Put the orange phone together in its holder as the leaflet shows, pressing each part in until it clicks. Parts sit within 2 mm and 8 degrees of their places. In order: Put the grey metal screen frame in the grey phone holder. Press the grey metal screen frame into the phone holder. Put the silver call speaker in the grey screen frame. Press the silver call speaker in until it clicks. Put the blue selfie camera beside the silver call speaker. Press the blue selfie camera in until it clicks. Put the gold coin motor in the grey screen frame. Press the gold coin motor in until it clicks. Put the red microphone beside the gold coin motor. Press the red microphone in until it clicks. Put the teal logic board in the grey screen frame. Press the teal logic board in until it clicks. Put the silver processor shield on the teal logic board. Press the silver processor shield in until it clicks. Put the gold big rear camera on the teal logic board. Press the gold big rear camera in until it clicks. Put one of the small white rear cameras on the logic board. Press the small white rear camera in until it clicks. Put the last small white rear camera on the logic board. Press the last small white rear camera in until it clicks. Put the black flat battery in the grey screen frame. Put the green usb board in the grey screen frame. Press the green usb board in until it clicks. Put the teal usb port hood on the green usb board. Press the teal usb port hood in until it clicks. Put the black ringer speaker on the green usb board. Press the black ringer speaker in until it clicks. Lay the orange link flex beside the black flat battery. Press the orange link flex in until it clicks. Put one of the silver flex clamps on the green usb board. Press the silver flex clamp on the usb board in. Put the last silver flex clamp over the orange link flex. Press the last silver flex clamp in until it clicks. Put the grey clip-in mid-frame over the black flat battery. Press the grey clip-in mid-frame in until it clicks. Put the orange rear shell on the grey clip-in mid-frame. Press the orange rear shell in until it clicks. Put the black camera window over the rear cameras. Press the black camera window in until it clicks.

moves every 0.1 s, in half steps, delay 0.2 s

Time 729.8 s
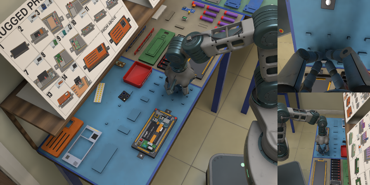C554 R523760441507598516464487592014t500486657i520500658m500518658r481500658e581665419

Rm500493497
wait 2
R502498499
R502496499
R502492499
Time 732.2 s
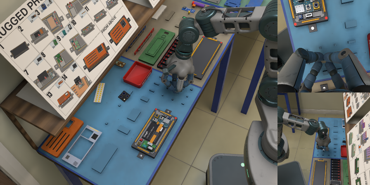C554 R517756437480596479494520598013t500487655i513500655m500518658r481500658e590665427

R487500486475522528500
R488502488478524529500
R488502488478524531500
R487502484478524531500
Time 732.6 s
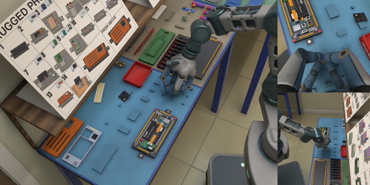C554 R513755434458585468505537593013t500487655i513500655m500518658r481500658e594665429

R487504486481524532500
R487506486484524533500
R487506484484524533500
R487508486486524534500e494518522
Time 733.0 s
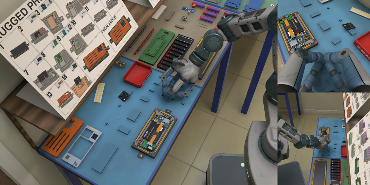C554 R509755431434567467511552585013t500487655i513500655m500518658r481500658e598665431

R488510488488522533500e491524525
R493508490491518525500e489526520
R495508493494514518500e488524514
R498512494498508510500e491520508
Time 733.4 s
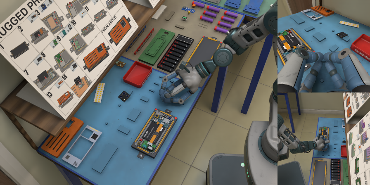C554 R506756428416547474511562577012t500487655i512500655m500518657r481500658e597669435

R499514498500502504500e494516507
R500510500e496510506
R500508500
R500506500
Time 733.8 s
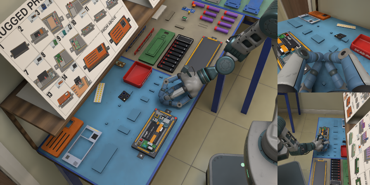C554 R505758428412541477510564576012t500487655i512500655m500518658r481500658e595673437

hold
R503502501
hold
R502502499
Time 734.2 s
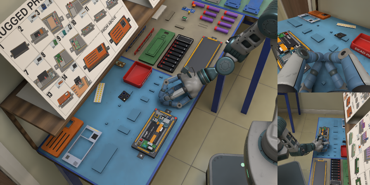C554 R505759428412541477510564576012t500487655i512500655m500518658r481500658e594674438

R504500498
R504498500t500497501i504500501m500497498r503500498
R502494499t500490502i510500502m500504499r496500499
R498490501t500487502i514500502m500509500r492500499e513496490
R496488500t500489501i512500502m500510501r491500500e514496487
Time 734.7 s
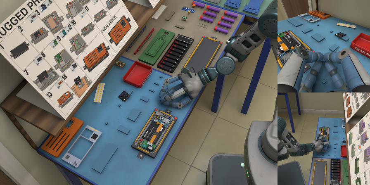C554 R506759428412541477510564576013t500486656i513500655m500518657r481500658e595674438

R497482499i507500501
R497480499500500496500t500501500i501500500m500499500r500500501
R502484499505500481500t500505499i493500498m500493498r506500498
R506490500509500466500t500504500i496500500m500495500r505500500
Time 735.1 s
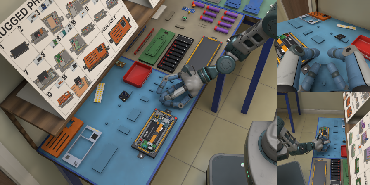C554 R505757427412541477510564576035t500472657i527500658m500527658r473500657e597673435

R507492501512500456500t500502499i496500499m500497499r504500499
R506492504513500453500t500503499i495500498m500495498r505500498
R506494504513502453500t500501500i499500500m500498500r501500500
R505494502513502453500t500503500i496500499m500496499r504500499
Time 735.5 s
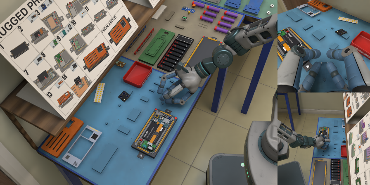C554 R507755427423560479523556579026t500477657i523500657m500522657r478500657e604666426

R504492500513500453500t500502499m500497499
R503494503513500453500t500499501i502500501m500503501r498500501
R503496503513500453500i504500502
R504496500513500453500
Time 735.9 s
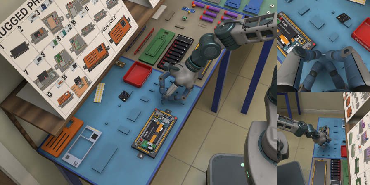C554 R509754428448584486540538583019t500480656i519500656m500518656r481500656e603664422

R504496498513500453500r498500501
R502498499514500455500
R499500498507498471500
R499500498
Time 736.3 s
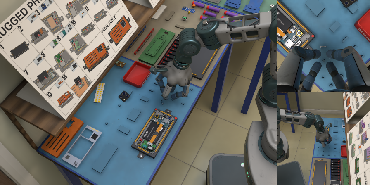C554 R511753429479598495549516586025t500478658i522500658m500522657r478500657e591664422

R502500499501500497500
R500500500502500499500
hold
hold
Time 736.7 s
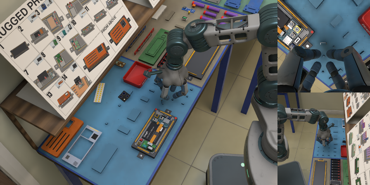C554 R512753429491600498551506586025t500478658i522500658m500522657r478500657e585665421

R485506495501500497500
R470514491
R463516490500502496500
R464514491500502496500
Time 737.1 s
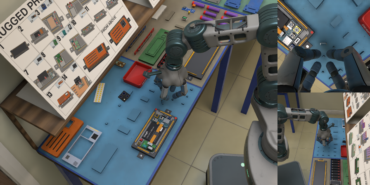C554 R511753429492600498550505586025t500478658i522500658m500522657r478500657e583665421

R466518491
R468520492
R481516495
R493514499
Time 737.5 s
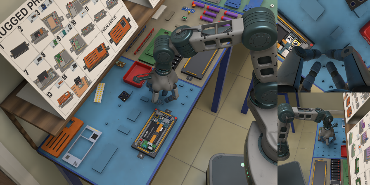C554 R503757427495600498551504586025t500478658i522500658m500522657r478500657e573667420

R500510500
R502506499t500505500i495500500m500495500r505500500
Rm500491500
R500500500501500502500t500506500i494500500m500496500r505500500
